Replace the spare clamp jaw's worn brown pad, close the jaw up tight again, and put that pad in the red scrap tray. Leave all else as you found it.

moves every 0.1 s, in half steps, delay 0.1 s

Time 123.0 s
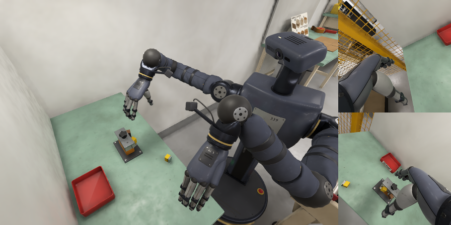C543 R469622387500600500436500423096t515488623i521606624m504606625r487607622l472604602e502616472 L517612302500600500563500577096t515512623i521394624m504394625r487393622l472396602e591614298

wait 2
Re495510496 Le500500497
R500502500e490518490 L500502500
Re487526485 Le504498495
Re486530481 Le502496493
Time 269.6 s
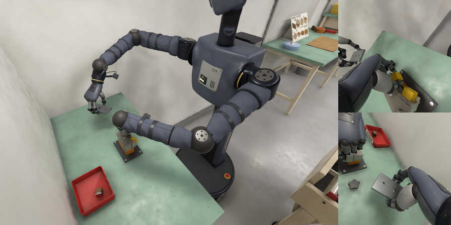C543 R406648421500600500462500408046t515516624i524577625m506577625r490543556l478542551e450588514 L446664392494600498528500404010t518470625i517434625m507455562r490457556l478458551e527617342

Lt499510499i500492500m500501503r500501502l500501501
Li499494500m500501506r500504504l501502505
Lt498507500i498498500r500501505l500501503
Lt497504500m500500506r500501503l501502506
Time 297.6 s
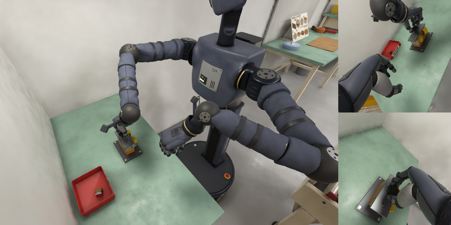C543 R443654382499600500438499579022t516527624i524562625m506565625r490543556l478541551e455582437 L501633343500600499600500505022t515479624i516427625m507457574r490460566l478461559e596598306

hold
R499500498
R499498498500500497500
R499496498
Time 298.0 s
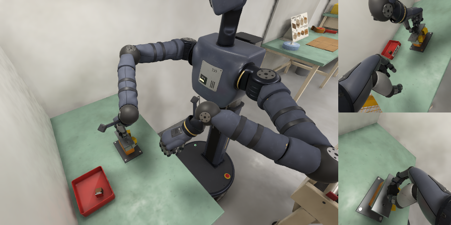C543 R443654382499600500442499581022t516527624i524562625m506565625r490543556l478541551e455582437 L501633343500600499600500505022t515479624i516427625m507457574r490460566l478461559e596598306

R499494498
hold
R499492498
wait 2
R499496498t502509498i499496499m500495498
R499498498t501500500i500499500m500499500
Rt500499500i500502500m500502500
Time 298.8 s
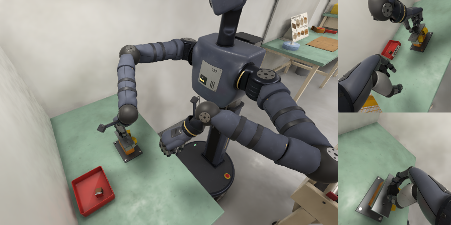C543 R443654382500600500442500581023t516526624i524562625m506566625r490543556l478541551e455582437 L501633342500600499600500505022t515479624i516427625m507457574r490460566l478461559e596598306

Rt500498500i500503500m500503500
Rt500497500i500504500m500504500
R500500500t500492500i500511500m500508500r500499502l500499501
Rt500485500i499518500m501516500r500500504l501497503
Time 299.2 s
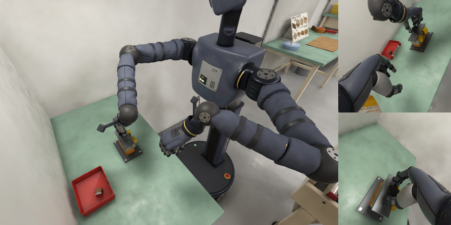C543 R443654382500600500442500581028t515524624i525565625m506569625r490543556l478541551e455582437 L501633342500600499600500505022t515479624i516427625m507457574r490460566l478461559e596598306

Rt500489500i499514500r500499504l501498505
Rt500494500m500507500r500497504l500499503
R504498499r500498504l500500502e503492498
R504498499500470500500m500498500r500499504l500500502
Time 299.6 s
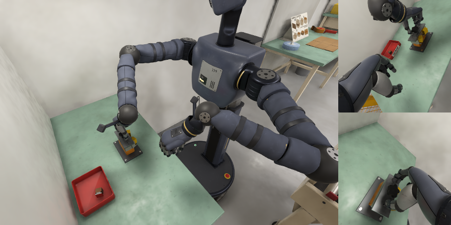C543 R443654382500600500442500581056t515511624i524581625m506583625r490541561l478539555e455582437 L501633342500600499600500505022t515479624i516427625m507457574r490460566l478461559e596598306

R503500498500430500500r500501503
R501500502500406500500r500500502l501500502e478468551
R500500503500400500500r500500502
R498500501500398500500l500500502e475470571
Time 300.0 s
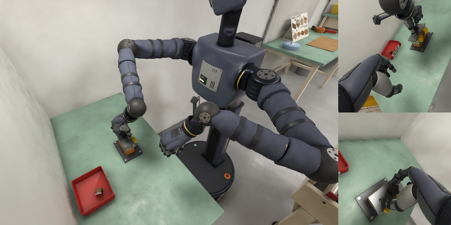C543 R443654381500600500409500541055t515511624i524581625m507582625r490541565l479539558e453578442 L501633342500600500600500505022t515479624i516427625m507457574r490460566l478461559e596598306

R500500500500398500500
R500498497500398500500e477484584
R500500500499400498500
R498500501499400498500e482496587
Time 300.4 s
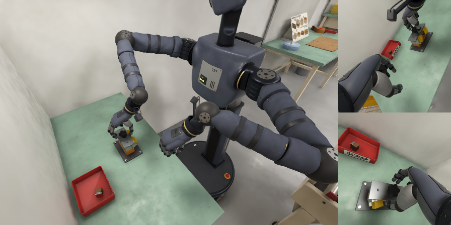C543 R444654381500600501405500467055t515511624i524581625m507582625r490541566l478539559e447573458 L501633342500600500600500505022t515479624i516427625m507457574r490460566l478461559e596598306

R500498503497400500500
R498498501497410500500e494496564
R498500501499424498500e503482535
R497500500499434498500
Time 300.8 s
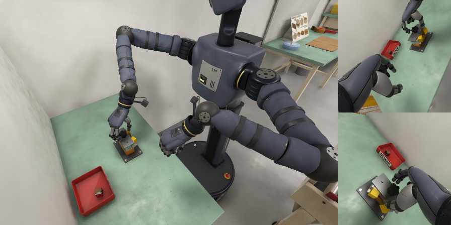C543 R444654381500600500448500414055t515511624i524581625m507582625r490541566l478539559e445572474 L501633343500600499600500505022t515479624i516427625m507457574r490460566l478461559e596598306

R497498500500440500500
R497498500500446500500e493520515
R497498500498448501500e486556525
R498500501499446498500e483582527
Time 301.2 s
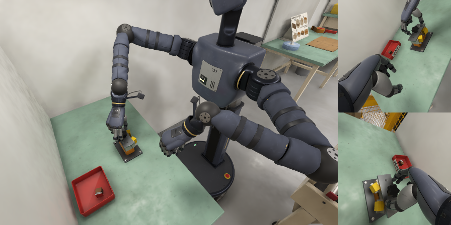C543 R444654381500600500489500401055t515511624i524581625m507582625r490541566l478539559e445571477 L501633342500600499600500505022t515479624i516427625m507457574r490460566l478461559e596598306

R500500500500440500500e486596518
R500500500500430500500e490604500
R498502501500422500500e499596481
R498502501500412500500
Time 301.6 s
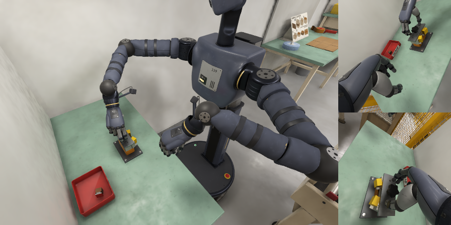C543 R444654381500600500535500406055t515511624i524581625m507582625r490541566l478539559e442590481 L501633343500600499600500505022t515479624i516427625m507457574r490460566l478461559e596598306

R500500500500402500500
R502500499500398500500
R500498497498404501500
R502498499500438500500
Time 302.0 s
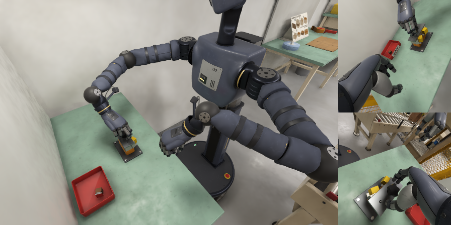C543 R444654381501600499587499451055t515511624i524581625m507582625r490541566l478539559e444601467 L501633342500600499600500505022t515479624i516427625m507457574r490460566l478461559e596597306

R500500500501476502500
hold
hold
hold
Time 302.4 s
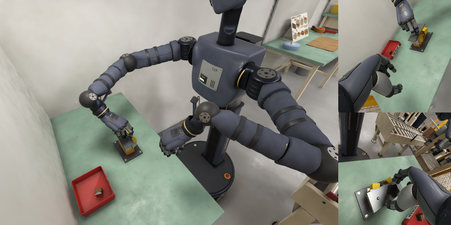C543 R444654382500600499595500468055t515511624i524581625m507582625r490541566l478539559e445601459 L501633343500600499600500505022t515479624i516427625m507457574r490460566l478461559e596597306

hold
hold
hold
Rt500505500i500495500m500495500
hold
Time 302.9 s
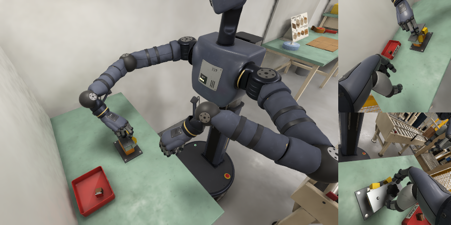C543 R444654381500600500595500468055t515511624i524581625m507582625r490541566l478539559e445601459 L501633342500600499600500505022t515479624i516427625m507457574r490460566l478461559e596597306

Rt500505500i500495500m500495500
Rt499504500i500496500m500495500
Rt499504500i500496500m500495500
Rt500504500i500496500m500495500
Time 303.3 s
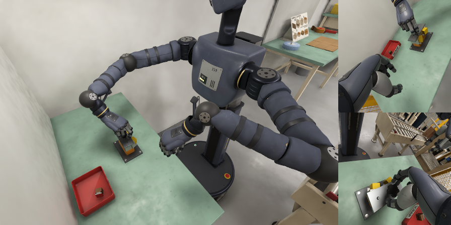C543 R444654381500600500595500468044t515517624i524576625m507576625r490541566l478539559e445601459 L501633342500600499600500505022t515479624i516427625m507457574r490460566l478461559e596597306

Rt500504500i500496500m500495500
Rt500504500i500496500m500495500
Rt500504500i500496500m500495500
Rt500504500i500496500m499500500
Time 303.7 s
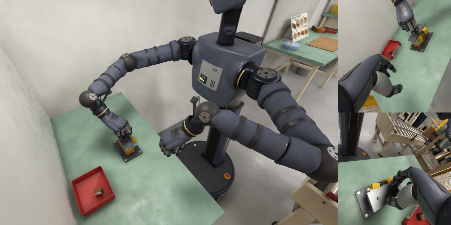C543 R444654381500600500595500468034t515521624i524570625m507570625r490541566l478539559e445601459 L501633342500600499600500505022t515479624i516427625m507457574r490460566l478461559e596597306

Rt500504500i500496500m500501500
Rt500505500i500501500
Rt500501500i500499500m500499500
Rt501506499i499496499m500496499r500500499l501500499
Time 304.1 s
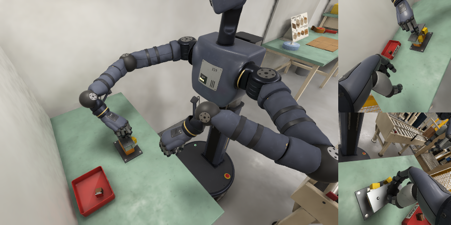C543 R444654381500600500595500468029t515525625i524569625m506570625r490541566l478539559e445601459 L501633343500600499600500505022t515479624i516427625m507457574r490460566l478461559e596597306

Rt501511497i499492498m500493498r500500497l501500497
Rt501513496i499492498m500493497
Rt501514496i499492498m500493498r500500497
Rr500500497l501501498
Rt501513497l501501498
Rr500500497l500501498
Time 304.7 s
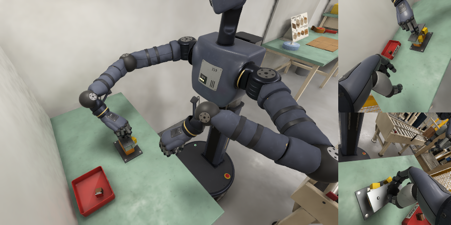C543 R444654381500600500595500468025t515527624i524567625m506568625r490541562l479539556e445601459 L501633342500600499600500505022t515479624i516427625m507457574r490460566l478461559e596597306

hold
R500498500500514500500r500501497l500500498
R500500500500542500500e489494545
R500500500500562500500r500501497l500501498
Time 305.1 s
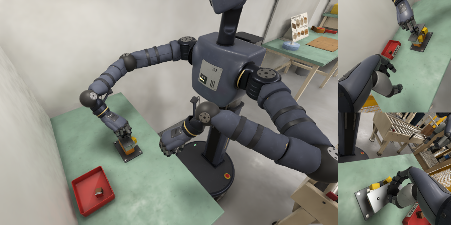C543 R444654381500600500594500465025t515527624i524567625m506567625r490541559l479540554e445601460 L501633342500600499600500505022t515479624i516427625m507457574r490460566l478461559e596597306

R500498500500568500500
R500500497500568500500r500501498l500501499
R500500497498568501500l500501499e494484559
R500500500498568501500r499501499
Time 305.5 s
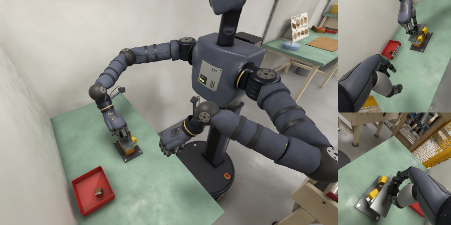C543 R444654381500600500567500426025t515527624i524567625m506567625r490542557l478541552e443600473 L501633343500600499600500505022t515479624i516427625m507457574r490460566l478461559e596598306

R502500499499568498500
R502500499499568498500e499466533
R500500500500568500500
R502498499500568500500t503514497r500501500
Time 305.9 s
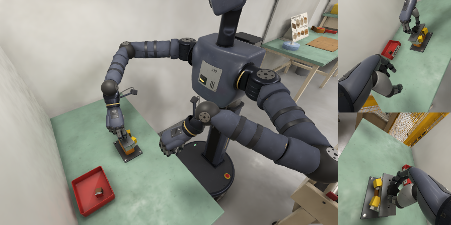C543 R444654381500600500517500401025t514527624i524566625m506566625r489543556l478542551e442594482 L501633343500600499600500505022t515479624i516427625m507457574r490460566l478461559e596598306

R502498499500568500500
R502500499499568498500t503515496i498493498
R502500499500568500500t504517495i498492498m500494498
R502498499500570500500t504519495i498491498m500493498
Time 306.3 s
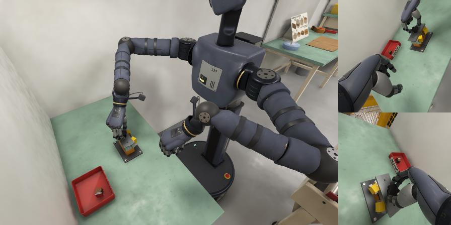C543 R444654381500600500468500405024t514527624i524566625m506567625r490543556l478542551e442589483 L501633343500600499600500505022t515479624i516427625m507457574r490460566l478461559e596598306

R502498499500570500500t504519494i498490497m500492497e500498466
R502500499500570500500
R502500499500568500500i498489497
R502500499502568499500
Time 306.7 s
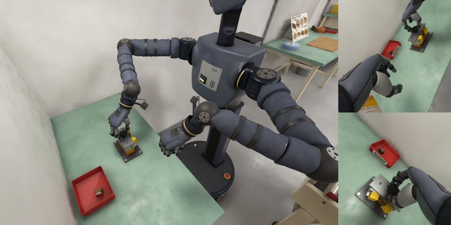C543 R443654381500600499426499433024t514528624i524566625m506567625r490543556l478542551e442589477 L501633343500600499600500505022t515479624i516427625m507457574r490460566l478461559e596597306

R500500497503570500500e507502435
R502498499503570500500
R500498500502570499500
R500500500502570499500e514506438
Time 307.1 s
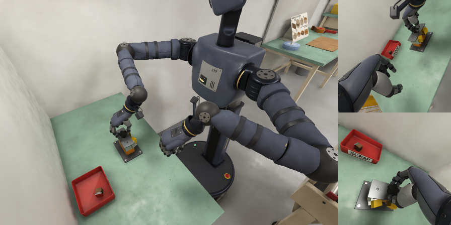C543 R443654381500600499403499476024t514528624i524566625m506567625r490543556l478542551e443590465 L501633343500600499600500505022t515479624i516427625m507457574r490460566l478461559e596598306

R502500499503570500500
R502500499503568500500e520508439
R502498499502568499500e522488442
R502498499502570499500e526468441 Le503496500
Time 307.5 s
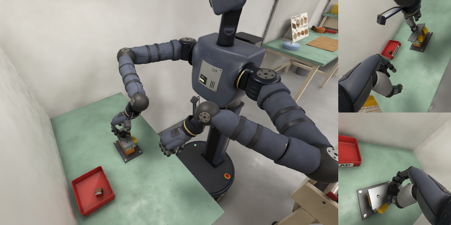C543 R443654381499600499402499520024t514528624i524566625m506567625r490543556l478542551e447592453 L501633343500600499600500505022t515479624i516427625m507457574r490460566l478461559e596598306

R501498502502570499500e527464443
R501498502502570499500
R503498500502570499500e526496454
R503498500500554497500t504515496i498491498m500493498e520490466
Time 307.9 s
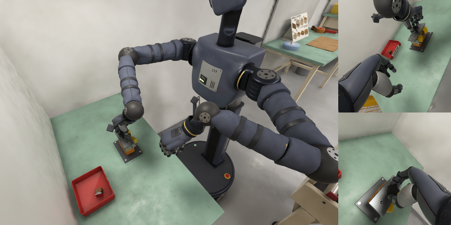C543 R443654382499600500428500570023t515528624i524566625m506566625r490543556l478542551e452587442 L501633342500600499600500505022t515479624i516427625m507457574r490460566l478461559e596598306

R503498500500526497500t504512497i498492498m500495498
Rt504514496i498491497m500494498
Rt503512497i498491498
R500498500500500500500m500495499
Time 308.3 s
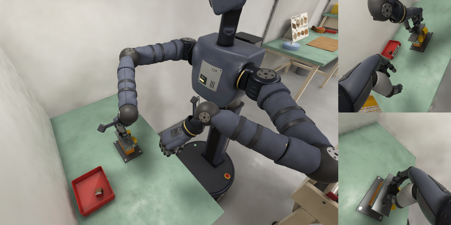C543 R443654382500600500442500581024t517528624i524567625m506566625r490543556l478542551e454586437 L501633343500600499600500505022t515479624i516427625m507457574r490460566l478461559e596597306

Rt501506499i499496499m500498499
Rt500501500i500500499m501500500
Rt500499500i500502500m500502500
Rt500498500i500503500m500503500
Rt500496500i500503500m500504500
Rt500492500i500508500m500508500r500499502l500499501
